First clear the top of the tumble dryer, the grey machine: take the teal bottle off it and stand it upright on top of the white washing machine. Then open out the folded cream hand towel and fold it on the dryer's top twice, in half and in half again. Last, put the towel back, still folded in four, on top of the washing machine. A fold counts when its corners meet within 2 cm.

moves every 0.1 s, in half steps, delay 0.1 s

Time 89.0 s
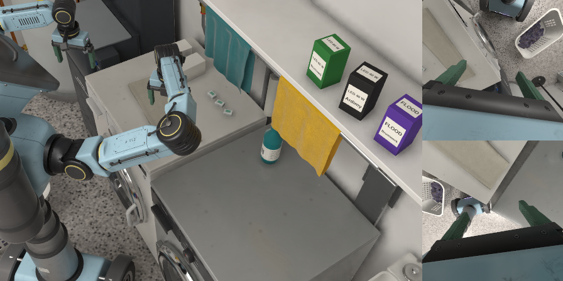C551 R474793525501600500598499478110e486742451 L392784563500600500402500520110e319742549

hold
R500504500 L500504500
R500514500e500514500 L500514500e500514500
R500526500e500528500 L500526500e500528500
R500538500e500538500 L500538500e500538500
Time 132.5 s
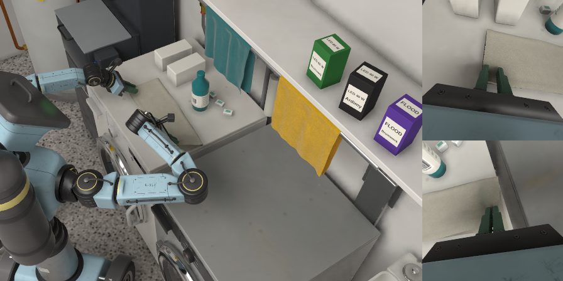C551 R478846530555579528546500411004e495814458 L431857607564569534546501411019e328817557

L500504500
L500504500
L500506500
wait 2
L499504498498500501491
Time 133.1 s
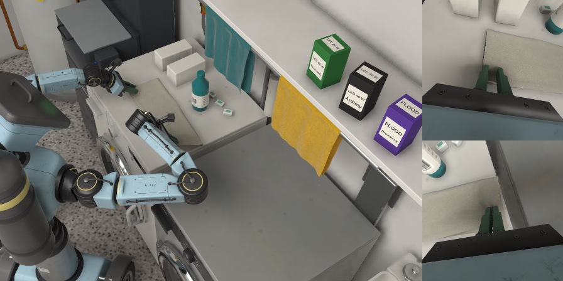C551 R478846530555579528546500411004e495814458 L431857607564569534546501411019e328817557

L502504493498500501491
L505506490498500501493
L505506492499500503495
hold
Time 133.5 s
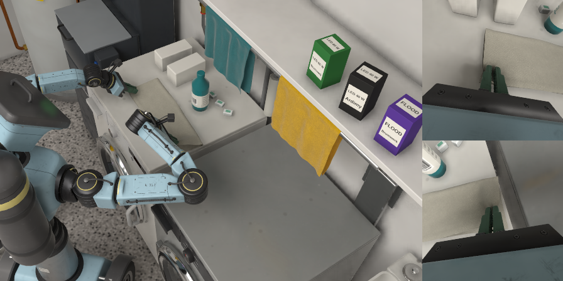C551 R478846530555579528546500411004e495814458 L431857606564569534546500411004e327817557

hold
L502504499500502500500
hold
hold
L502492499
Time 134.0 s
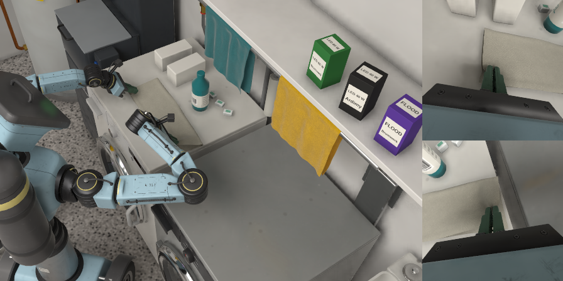C551 R478846530555579528546500411004e495814458 L431857605564569533546501411003e328817557

L502482499
L504468500
L504460500
L504464499
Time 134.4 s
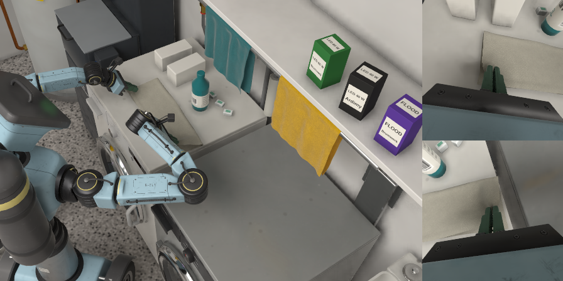C551 R478846530555579528546500411004e495814458 L432854605564569533546500411003e328815556

L504474499
L503486501
hold
hold
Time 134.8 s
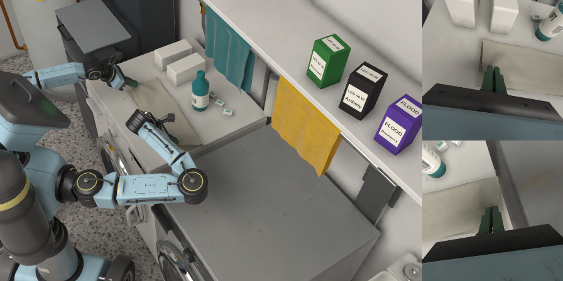C551 R478846530555579528546500411004e495814458 L432848605564570533546500411003e329812556

hold
R502482499501498497500 L502482499499500498500
R506460500504496494500 L504460499501500497500
R509432501507496491500 L508432497502502495500
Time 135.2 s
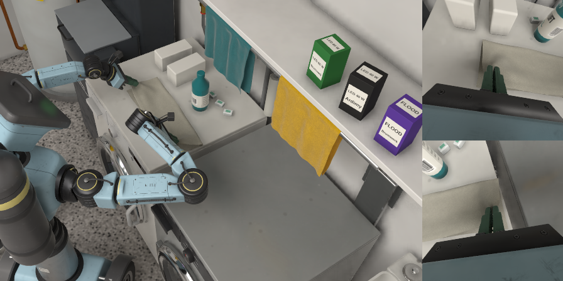C551 R479843530556578529547500412004e495814458 L433845605564569533546500411003e330812556

R513412501508494488500 L511412496504504492500
R518400502507492485500 L513400495504504492500
R525396499510492481500 L517396489504504492500
R539398496514490480500 L526398478505504490500
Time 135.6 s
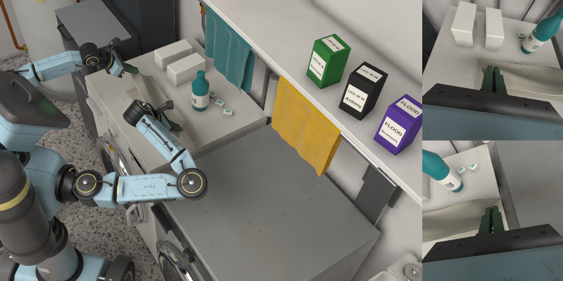C551 R481827530560572535550500414004e495811457 L435829605568566533544500410003e331804554

R554404491516488479500 L531404467506504487500
R567412486517488477500 L536412454504506488500
R579422483520488473500 L540422447505506490500
R587432481522488473500 L544434439505506490500
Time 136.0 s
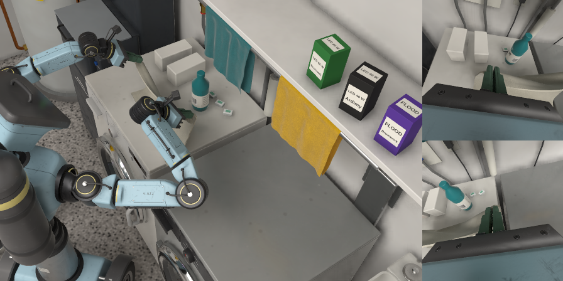C551 R494804528567555549558501419004e495811450 L442806596575558532540499408003e335796550

R590438477522488473500 L546440434506506487500
R590442479522488473500 L546442434505508485500
R590446484523488475500 L544446435504508488500
R590452490523488475500e482536451 L545454436504508488500
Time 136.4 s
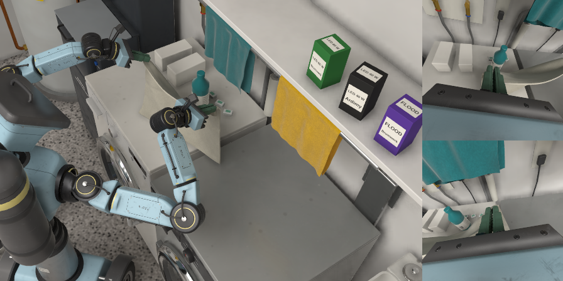C551 R514791523571532562566501425004e492817433 L452793582581549531535500406003e339790545

R589460499524490474500e486534467 L544460439505508485500
R586470513524490474500 L541470444505510483500
R580478526524490474500 L537476450505512483500
R580490537527490475500 L534490453505514483500
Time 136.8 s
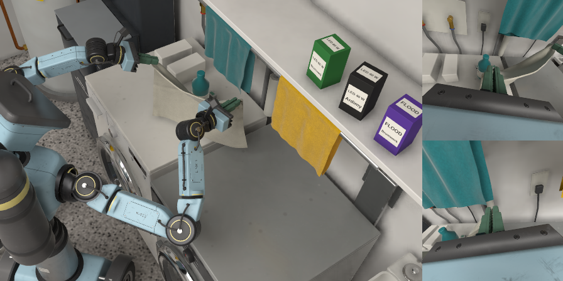C551 R531783523570510570571501429004e489823425 L460785571587541527530499405003e343787541

R576498544528490477500 L532496458504514482500
R569504549527490480500 L527500464504512482500
R558506547523492481500 L525502469505512483500
R544506537516494486500 L521502475504510488500
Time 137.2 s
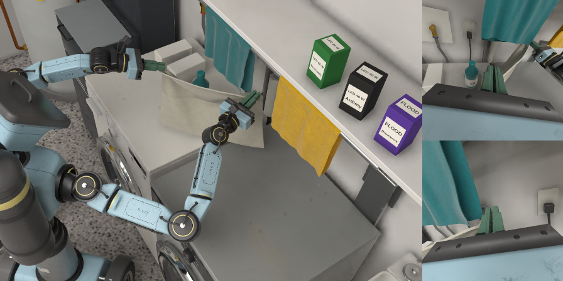C551 R549782532564482574576501435004e490823427 L468784561594527519520499402003e345790541

R527504526512494491500 L513502484502506493500
R511502513 L505498492
hold
R501500502500500500500
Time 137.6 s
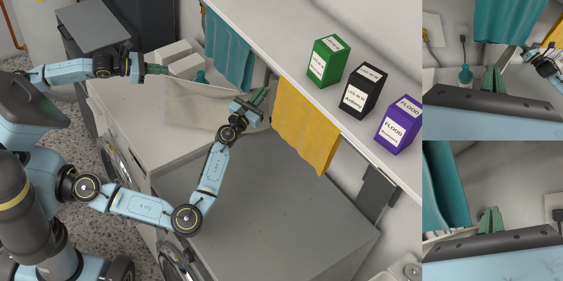C551 R555782537561473575578500437004e492824432 L471784558596523515516500401003e346792541

L498500501
hold
hold
hold
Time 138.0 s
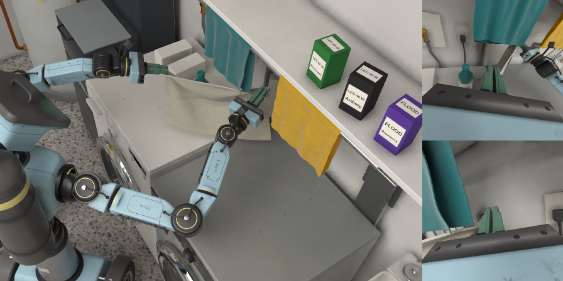C551 R555782537561473575578500437004e492824432 L471784558596523515516500401003e346792541

hold
hold
hold
hold
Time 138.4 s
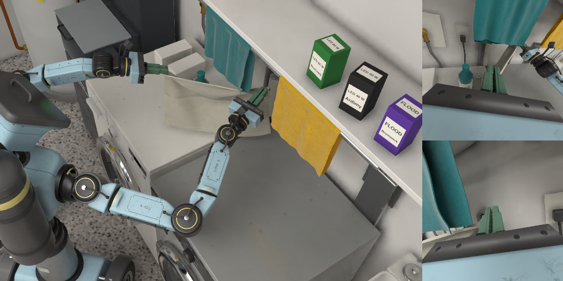C551 R555782537561473575578500437004e492824432 L471784558596523516516500401003e346792541

hold
hold
hold
hold
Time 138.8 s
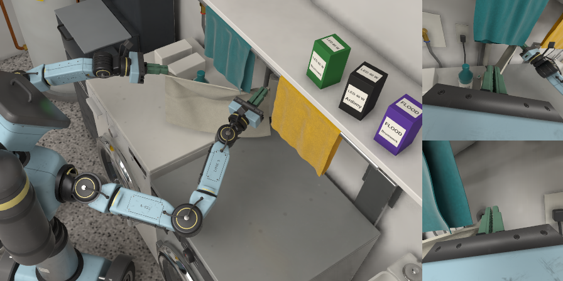C551 R555782537561473575578500437004e492824432 L471784558596523516516500401003e346792541

hold
hold
hold
hold
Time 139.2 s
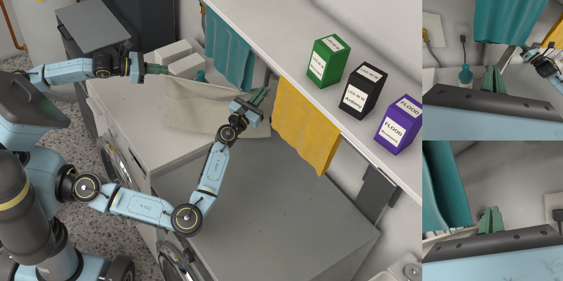C551 R555782537561473575578500437004e492824432 L471784558596523516516500401003e346792541

hold
hold
hold
hold
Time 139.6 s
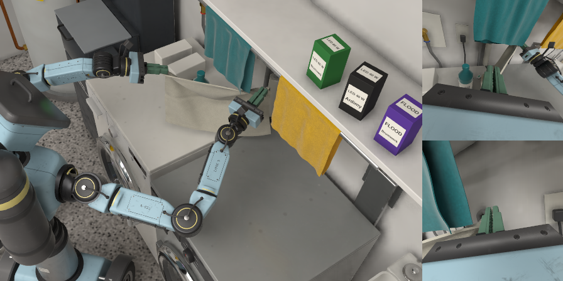C551 R555782537561473575578500437004e492824432 L471784558596523516516500401003e346792541

hold
hold
hold
hold
